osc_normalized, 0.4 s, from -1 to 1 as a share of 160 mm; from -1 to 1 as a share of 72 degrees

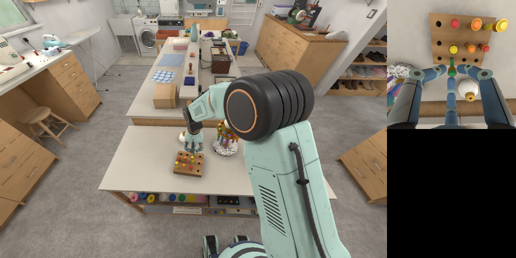R 464 206 117, 0 0 -100, 58 82 0, 24, tips 0 -20 146, 18 11 147, -17 10 147. Base. Camera 51 210 742, 66 0 -75, 0 -100 0

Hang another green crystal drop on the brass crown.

[0.001, 0.001, -0.024, 0.000, 0.000, 0.000, 0.99, 0.000, 0.030, 0.000, -0.024, -0.017, 0.001, 0.027, -0.016, 0.001, 0.000, 0.000, 0.000]
